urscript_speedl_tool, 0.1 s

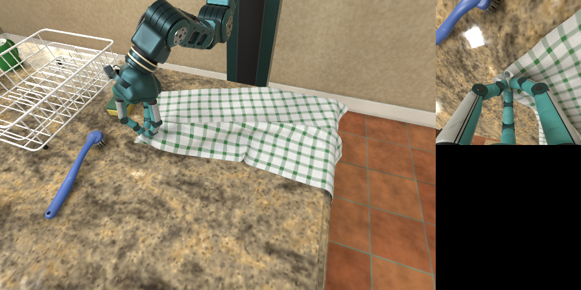R -193 409 371, -11 97 -22, 89 19 41, 4, tips 0 -6 152, 10 6 152, -11 6 151. Camera 498, -3 79 61, 100 4 0

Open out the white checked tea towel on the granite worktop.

speedl(in_tool([-0.091, -0.065, 0.104, 0.30, -0.27, -0.32]), a=5)
rq_move(197)
set_thumb([0.000, 0.000, 0.000])
set_index([0.000, 0.000, 0.000])
set_middle([0.000, 0.000, 0.000])
